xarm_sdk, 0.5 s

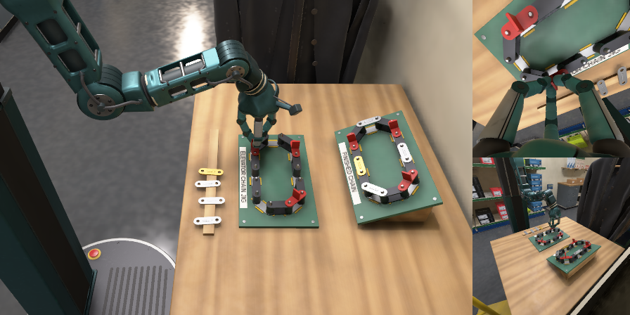R 487 70 67, -1 -4 -100, -89 -46 3, 1, tips 0 -7 152, 11 6 153, -7 4 152. Base. Camera 398 -681 752, 4 71 -70, 100 -5 1
arm.set_servo_cartesian([487.5, 69.9, 67.5, 178.4, -1.9, -62.3])
arm.set_gripper_position(8)
arm.move_thumb(0.0, -7.2, 152.4)
arm.move_index(10.7, 6.2, 152.7)
arm.move_middle(-6.5, 3.8, 151.7)
base.move(0.0, 0.0, 0.0)

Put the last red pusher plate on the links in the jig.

arm.set_servo_cartesian([487.0, 68.9, 63.5, 178.8, -2.2, -62.8])
arm.set_gripper_position(0)
arm.move_thumb(0.0, 0.8, 148.5)
arm.move_index(-0.3, 0.2, 146.8)
arm.move_middle(1.5, -1.2, 146.7)
base.move(0.1, 0.0, 0.0)
